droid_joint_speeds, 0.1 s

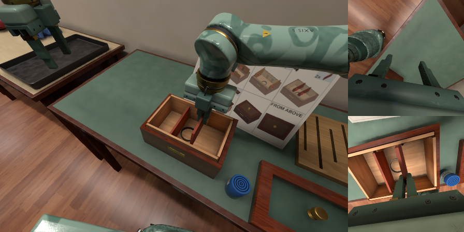R joints 110 18 -95 104 -114 104 72, 436 -26 146, 0 0 -100, -34 -94 0, 6. L joints 119 63 -87 92 156 -142 7, 484 388 271, 0 -1 -100, 99 17 0, 66. Torso joints 280. Base. Camera 165 13 470, 63 11 -77, 17 -99 0

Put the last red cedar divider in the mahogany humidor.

[-0.18, -0.03, -0.09, 0.02, -0.14, -0.15, 0.12, 1.00, 0.00, 0.00, 0.00, 0.00, 0.00, 0.00, 0.00, 0.40, 0.000, 0.000, 0.000, 0.00]
